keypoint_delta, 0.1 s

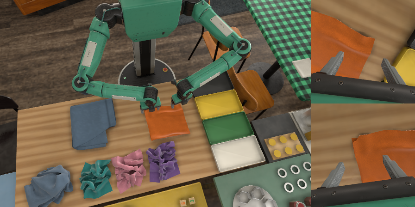R 7 1191 492, 0 100 2, 97 0 24, 88. L 188 1191 536, 0 100 0, 92 0 40, 88. Base. Camera 1293, 3 91 41, 100 -3 0

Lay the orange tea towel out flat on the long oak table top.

R500499488497499501497501501 L502499502492500515508500485 B500500500
